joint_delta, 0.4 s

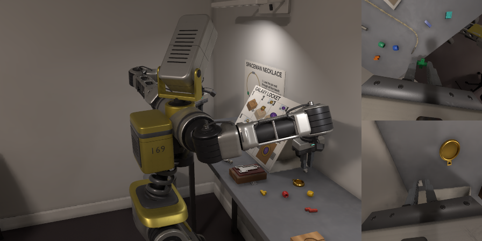R joints 102 20 -116 79 -76 63 148, 532 -75 43, 11 10 -99, -99 7 -10, 18. L joints 45 108 -44 121 -78 85 -41, 285 440 122, 0 0 -100, -86 -52 0, 26. Torso joints 379. Base. Camera -283 -956 636, 30 89 -33, 94 -33 -4

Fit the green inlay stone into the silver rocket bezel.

L662420425548479599632491 B500500500
